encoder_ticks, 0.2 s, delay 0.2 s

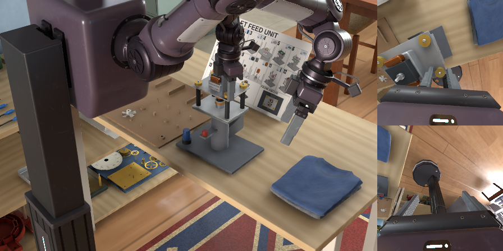R joints 0 136 -16 114 -77 52 152, 271 -440 1208, -36 17 -92, -73 -67 16, 110. L joints 94 7 -109 80 -73 7 144, 491 -8 1020, 0 0 -100, -32 -95 0, 32. Torso joints 873. Base. Camera -554 -1133 1914, 52 66 -55, 78 -63 -1
2043,3590,1862,3346,1175,2640,3782,110,3115,2129,812,2954,1222,2124,3692,32,873,0,0,2048

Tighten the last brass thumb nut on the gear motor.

2043,3590,1861,3346,1175,2639,3782,110,3136,2119,782,2958,1245,2149,3527,10,873,0,0,2048
